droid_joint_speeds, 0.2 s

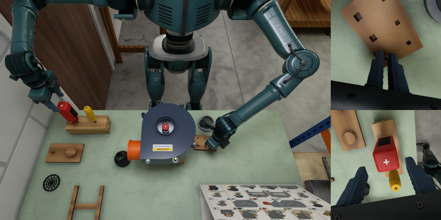R joints 93 93 -101 107 -92 83 -78, 345 -485 1018, 0 0 -100, -100 -3 0, 60. L joints 74 29 -117 84 -103 55 -78, 449 156 799, 0 0 -100, -64 77 0, 8. Torso joints 494. Base. Camera 736 -60 1635, -50 -1 -87, 0 100 -1

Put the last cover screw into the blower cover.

[0.00, 0.00, 0.00, 0.00, 0.00, 0.00, 0.00, 0.45, 0.04, 0.02, 0.01, 0.07, 0.01, 0.04, 0.03, 1.00, 0.000, 0.000, 0.000, 0.00]
